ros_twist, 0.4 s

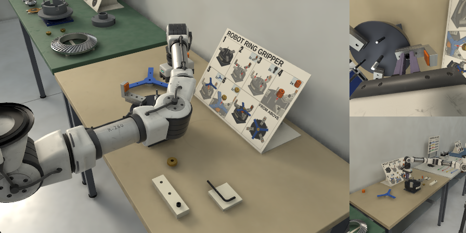R 798 311 129, 1 0 -100, 100 2 1, 12. Base. Camera 275 -557 796, 41 68 -61, 86 -51 1

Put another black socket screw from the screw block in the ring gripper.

twist: {linear: {x: 0.001, y: 0.001, z: 0.000}, angular: {x: 0.00, y: 0.00, z: -0.33}}
gripper: {position: 0.024}
cmd_vel: {linear: {x: 0.000, y: 0.000}, angular: {z: 0.000}}
